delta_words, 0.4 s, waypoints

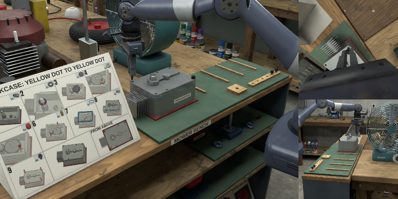R -64 502 1143, 0 100 -1, -32 1 95, 12. Base. Camera 653, 0 48 88, 100 0 0

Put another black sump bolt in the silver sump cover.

R right 1 down 4 away 1 tipaway 0 close 12 B500500500
